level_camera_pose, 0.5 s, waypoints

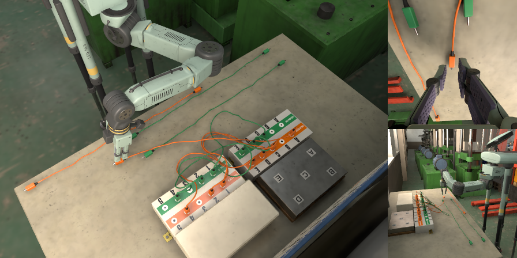R -246 943 471, -18 98 -10, 51 0 -86, 21. Base. Camera 1009, 1 86 52, 100 -1 0
R439736368482598490551500414021 B500500500

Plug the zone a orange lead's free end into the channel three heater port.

R439747368482598490547500412021
